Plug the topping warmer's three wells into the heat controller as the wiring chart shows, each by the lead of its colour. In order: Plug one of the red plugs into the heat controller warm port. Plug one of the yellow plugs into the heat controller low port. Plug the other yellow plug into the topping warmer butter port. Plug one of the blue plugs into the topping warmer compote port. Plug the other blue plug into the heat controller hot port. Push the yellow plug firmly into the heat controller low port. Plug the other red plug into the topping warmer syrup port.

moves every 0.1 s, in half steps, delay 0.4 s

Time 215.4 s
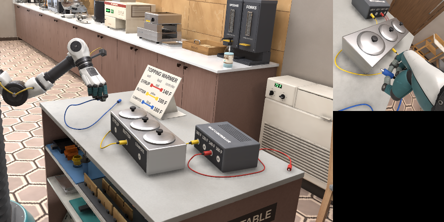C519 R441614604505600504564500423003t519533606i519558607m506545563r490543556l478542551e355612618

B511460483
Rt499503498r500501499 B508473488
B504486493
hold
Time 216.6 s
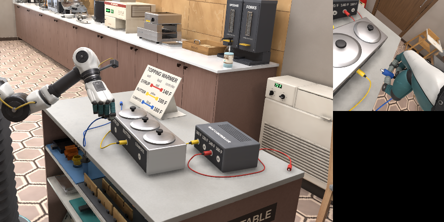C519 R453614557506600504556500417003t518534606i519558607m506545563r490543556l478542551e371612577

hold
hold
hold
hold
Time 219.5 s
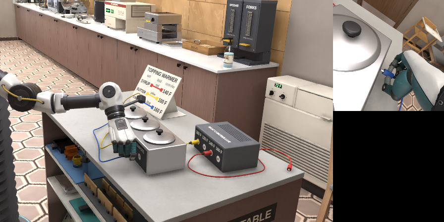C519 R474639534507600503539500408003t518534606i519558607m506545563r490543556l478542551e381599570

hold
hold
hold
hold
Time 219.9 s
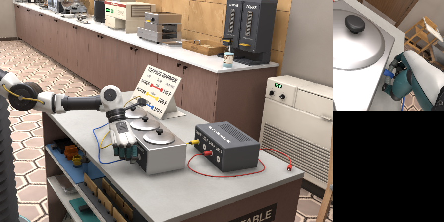C519 R475641535507600503539500408003t518534606i519558607m506545563r490543556l478542551e381599571

R496496500
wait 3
R498494504
R499494506
R501496508
R501496506
R500496504
hold
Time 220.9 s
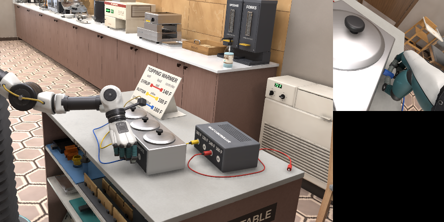C519 R475641535507600503539500408003t518534606i519558607m506545563r490543556l478542551e381599571

hold
hold
R498494502
R500494502
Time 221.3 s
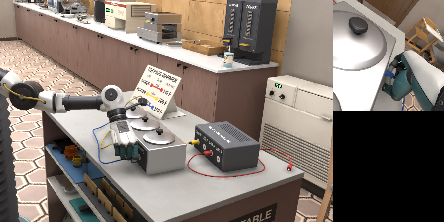C519 R475641535507600503539500408003t518534606i519558607m506545563r490543556l478542551e382598571

hold
R500496502
R498496504
R500494504
R500494504
hold
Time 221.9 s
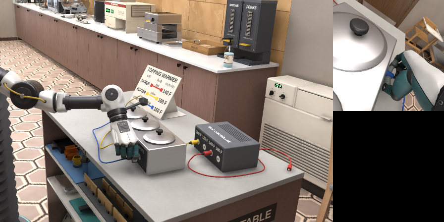C519 R476641535507600503539500408003t518534606i519558607m506545563r490543556l478542551e382597572

R498496504
hold
hold
hold
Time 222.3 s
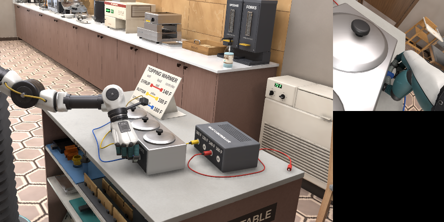C519 R476641536507600503539500408003t517534606i519558607m506545563r490543556l478542551e383596572

R500496502500500498500
R500496502502500496500
R500494502501500494500
R502494504501500494500
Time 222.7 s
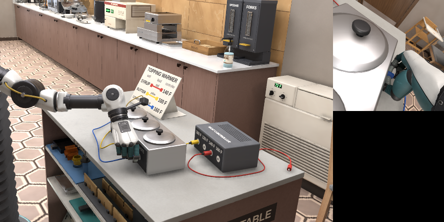C519 R476641536507600503539500408003t517534606i519558607m506545563r490543556l478542551e383596572

R502494504501500494500
R502496504503500494500
R502496504503500494500
R502496504501500494500
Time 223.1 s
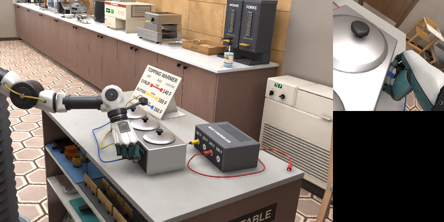C519 R477641536510599504539500408003t517534606i519558607m506545563r490543556l478542551e382597572

R505494506501500494500
hold
R507492505502498496500t503503499i501495498
R505494506502500496500
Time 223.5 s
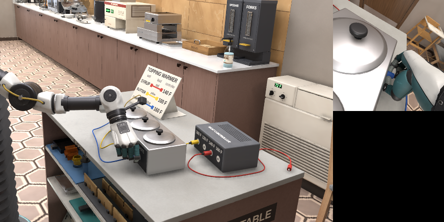C519 R477641536514599506539500408003t516534606i519558607m506545563r490543556l478542551e381599571

R503494506502500496500
hold
hold
R498496502
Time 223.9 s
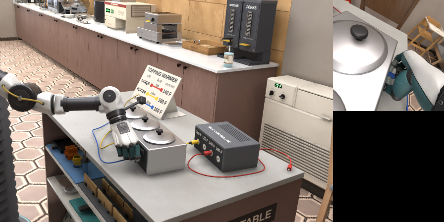C519 R478641536517598507539500408003t517534606i519558608m506545563r490543556l478542551e381599571

R496494500
hold
hold
hold
Rt500502499i500497499
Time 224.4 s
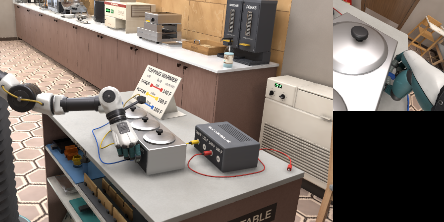C519 R478641537518598507539500408003t518534606i519558608m506545563r490543556l478542551e380600571

Rt499500500i500499500
Rt500498500i500502500
Rt500496500i500504499
Rt501495501i500505499
Rt500497500m500500501r500500501
Rm500499505r500499502l500499501
Ri499501500m500500506r500498506l501498505
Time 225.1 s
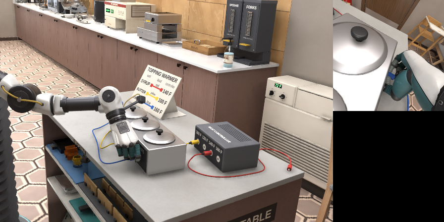C519 R478641537518598507539500408005t517533606i518559608m506545563r490543556l478542551e380600570

R496496500m500500506r500499504l501499504
R494496499m500500505r500498506l501498504
R490496499498500502500m500499504r500499505l501498503
R488496497497498506500m500500502r500498503
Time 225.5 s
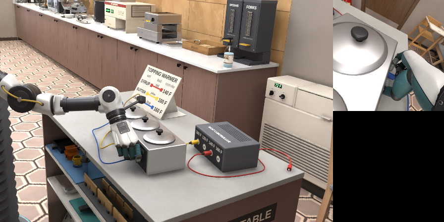C519 R478641537518598507539500408011t518528606i518564607m506545565r490543557l478541551e380600570

R488496497495498511500m500500502r500500502l500500502
R485498495495498513500
R481500494495498513500
R479498492495496513500m500499501l500501501
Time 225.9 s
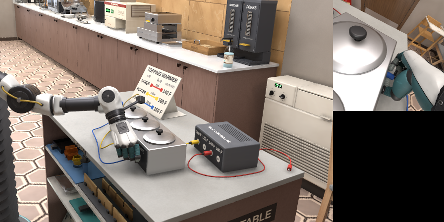C519 R478641536517598507539499408011t518529606i518565607m507544572r490540564l479538557e380601570

R483496494497498508500
R490496497498498504500
hold
hold
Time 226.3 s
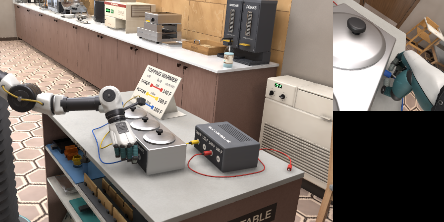C519 R475642535509599504541500409011t518529606i518565607m507544574r490540566l479538558e380600570

hold
R496498502t500505500i501495500
hold
R494498503
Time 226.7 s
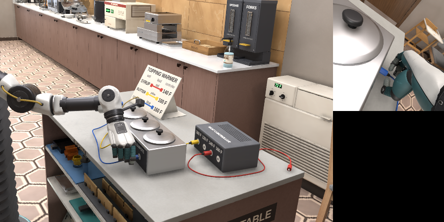C519 R473642534505600503542500409010t518529606i518565607m507543574r490540566l479539559e380600570

R496496500t500502500i500495500
hold
Rt500502500i500495500
Rt500503500i501495500
Rt500503500i501495500
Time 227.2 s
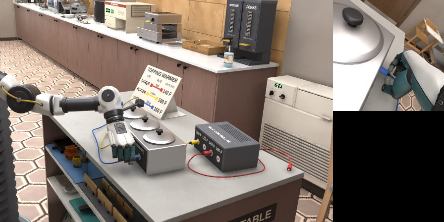C519 R472642534505600503542500409003t518533606i519560607m507543574r490540566l479539559e380600570

Rt500499499i500500499
R498496502t500503498i500496498m500500498r500500499l500500499
R498496504t500505497m500500497r500500497l501500497
R501496506i501495498m500500497
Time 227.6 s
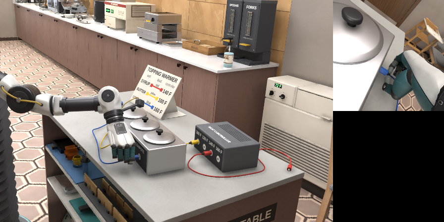C519 R472642534505600503542500409000t518535607i519554608m507543574r490540566l479539559e380600570

R503496506m500500497r500500497l501500497
R505496506m500500497r500500497l500500498
R505496508m500500497l500500498
R507494507m500500497r500500497l500500498
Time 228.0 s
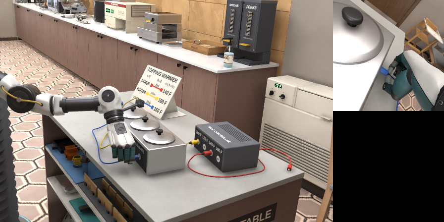C519 R473642534505600503542500409000t517536606i519554608m507543572r490540564l479539557e380600570

R507494509m500500497l500501498
R509492509m500500497r499501497l500501498
hold
R509492511i501495497m500501498l500501498
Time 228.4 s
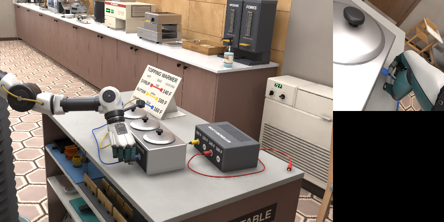C519 R473643534505600502542500409000t516536606i519554608m507543568r491540561l479539555e381599570

Rm500501498r500501498
R511492513
R511492513
Rm500501499r500502499l500501500
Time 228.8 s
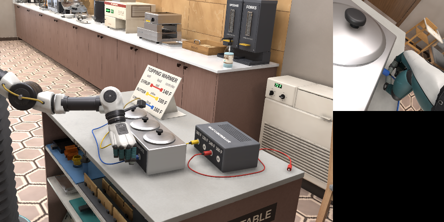C519 R474643534505600502541500409000t516536606i519554608m507544565r490541558l479540552e381598571

hold
hold
R512490515
R512488515
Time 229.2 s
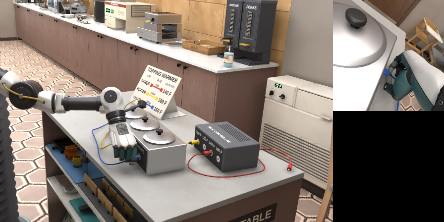C519 R474643534504600502541500409000t516536605i519554609m507545563r490543556l478542551e382597571

R510486517
R510486517
hold
R507490513
R505490512
hold
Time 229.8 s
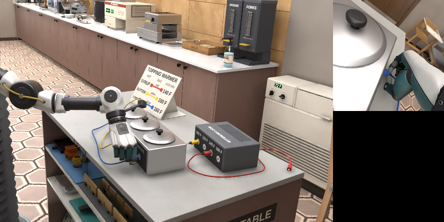C519 R474642534505600502541500409000t515537605i519555609m507545562r490543555l478542551e382597571

hold
R505494510
R503494506
R498494504
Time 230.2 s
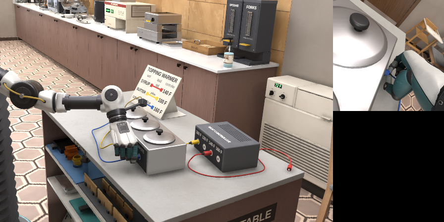C519 R474642535505600502541500409000t516537605i519555609m507545562r490543555l478542551e382597572

R496496502
R494496501
R492494501
hold
R494494501t501502500i501496498m500499501r500500501
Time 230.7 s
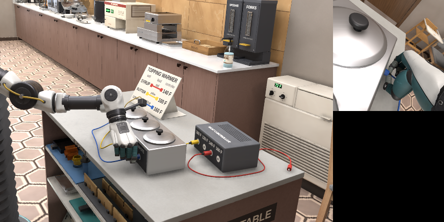C519 R474642535505600503542500409000t517537605i519554609m507545562r490543555l478542551e382598571

Rm500499502r500499502l501499502
Rt500501500i501497498m500499503r500499503
R496496500m500500503r500499503l501499502
Rt499500500i500498499m500500503
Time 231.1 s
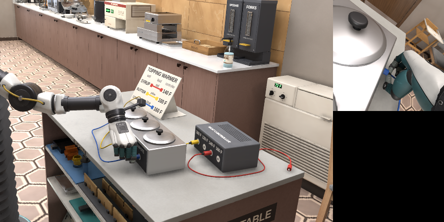C519 R474642535505600503542500409000t518537605i519554608m507545562r490543555l478542551e381599571

Rt499497501i499504500m500499505r500498503l501498502
R494494503t499492502i498511500m499499507r500498504l501497503
R494492503t500492500i498513499m500498504r500499503l500499505
R496488502t500493500i499509500m500500503r500500502
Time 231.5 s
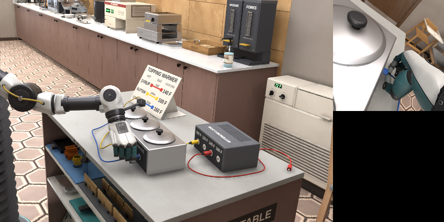C519 R474642535505600503542500409000t518537606i519554608m507544566r490542559l479541553e381599571

R496482498m500501502r500500502l500501503
R496472498r500500502
R494466501r500500502l500500501
R492454505r500500502
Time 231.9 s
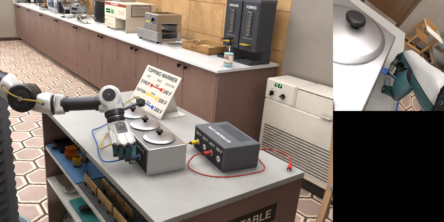C519 R473641535505600503542500409010t517529607i517565608m506543572r490540563l479539557e380600570

R491442509
R489430513
R486422520
R484428524500496500500
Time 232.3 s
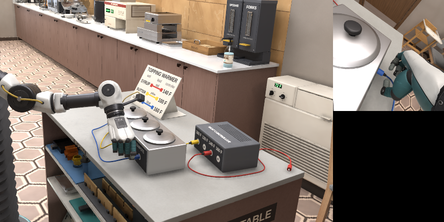C519 R473636534505600503542500409014t517527607i517567608m506544574r490540565l479539560e380600570

R483442528500490500500
R481458532500482500500
R480466538500476500500
R479468546502472500500
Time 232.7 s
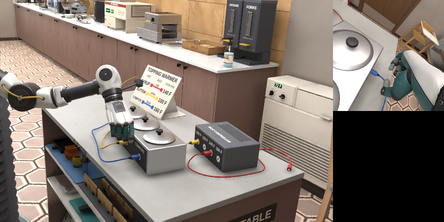C519 R471623537505600503542500409014t517527607i517567608m506544574r490540566l479539560e381599570

R477472555502472500500
R476472563500472500500
R475476571500472500500
R474478577500472500500
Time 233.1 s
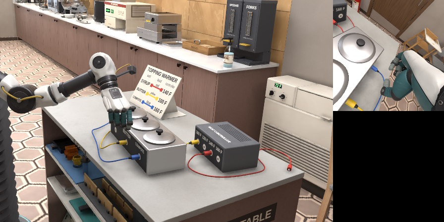C519 R467615544505600503554500416014t517527607i517567608m506544574r490540566l479539560e379601571

R470484583500470500500
R469488590500472500500
R468492596502472500500
R474494577502478500500
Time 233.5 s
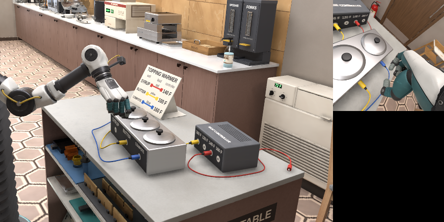C519 R463610557505600505569500428014t517526607i517567608m506544574r490540566l479539560e377605575

R486496542
hold
R498498500500500500500
hold
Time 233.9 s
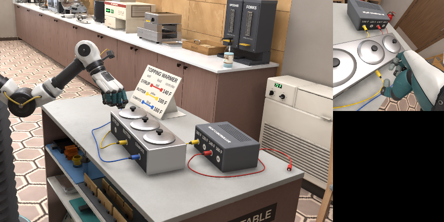C519 R457609575504600506582500443014t517526607i517567608m506544574r490540566l479539560e373610586

hold
B500500506
B500501517
B500503531
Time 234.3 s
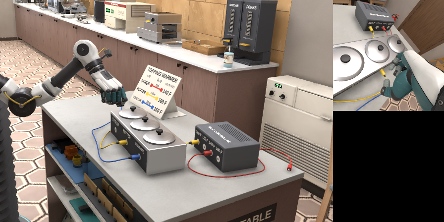C519 R456609578504600506584500446014t517526607i517567608m506544574r490540566l479539560e372610589

R498496502 B500504543
B500504554
B499505562
B499506570
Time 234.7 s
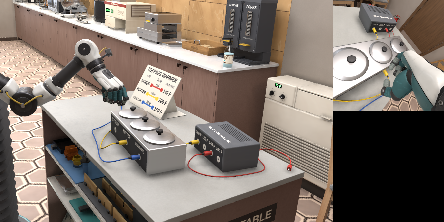C519 R458609583504600506586500448014t517526607i517567608m506544574r490540566l479539560e372610591

B499506577
B500506581
B499507581
B499507580
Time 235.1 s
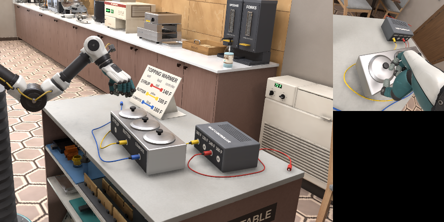C519 R462609611503600507593500462014t517526607i517567608m506544574r490540566l479539560e376610604

B499506576
B500505572
B500505564
B500504555
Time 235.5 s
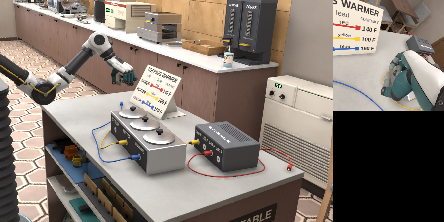C519 R459609651501600507599500484014t517526607i517567608m506544574r490540566l479539560e377610624

B500504544
B500503532
B500502518
hold
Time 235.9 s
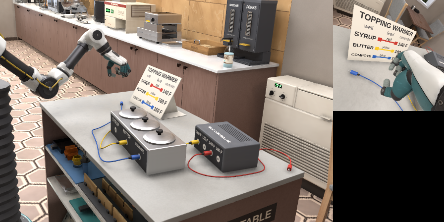C519 R450609685500600507600500504014t517526607i517567608m506544574r490540566l479539560e375610643

hold
hold
hold
hold
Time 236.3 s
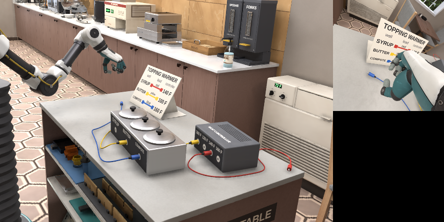C519 R444609698499600507599500512014t517526607i517567608m506544574r490540566l479539560e372610652

R506526503
R519556506
R523574506
R521570506500502500500
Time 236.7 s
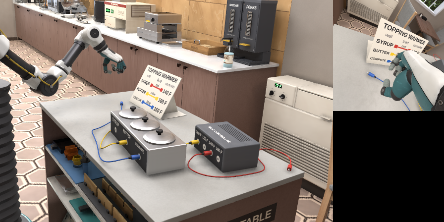C519 R444609698499600507599500512014t517526607i517567608m506544574r490540566l479539560e372610652

R517566504
R515562507
R511558507
R509552505
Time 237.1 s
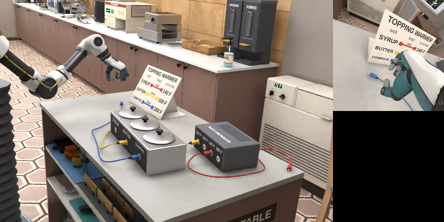C519 R448620699499600507599500512014t517526607i517567608m506544574r490540566l479539560e372613649

R509548505
R506546503
R502540504
R498534504
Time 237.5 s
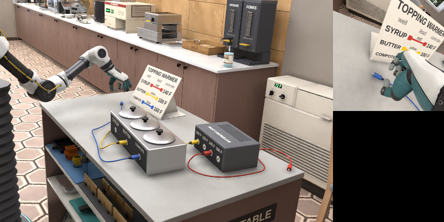C519 R451633700499600507599500511014t517526607i517567608m506544574r490540566l479539560e371615646

R498528504500500500500
R498522502
R498516500
R496512498
